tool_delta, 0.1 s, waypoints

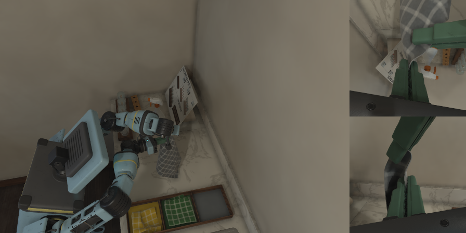R -32 1050 873, 92 6 39, 39 -17 -90, 2. L -17 1006 889, 10 79 61, -99 0 16, 2. Base. Camera 1396, 1 71 70, 100 -1 0

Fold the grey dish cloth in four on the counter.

R500500500500500500503 L500500500500500500498 B500500500
